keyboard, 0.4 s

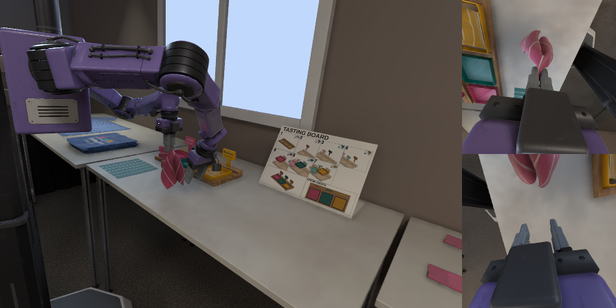R -112 370 887, -31 91 29, 67 0 74, 45. L -228 298 995, 0 100 0, -67 0 -74, 7. Base. Camera 473, 2 29 96, 100 -8 0

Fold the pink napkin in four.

R> f2 w2 k7 l8 x1 L> a11 f22 w11
